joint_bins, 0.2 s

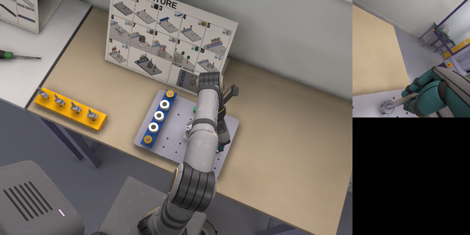R joints 35 17 48 103 -29 99 156, 372 -39 105, 1 0 -100, -74 -68 0, 1, tips 6 31 103, 19 45 106, 3 45 105. Torso joints 476. Base. Camera 9 -63 1126, 34 16 -93, 44 -90 1

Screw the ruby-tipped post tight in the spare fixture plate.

128 128 128 128 128 128 128 4 125 123 129 129 132 129 128 130 128 128 128 128 128
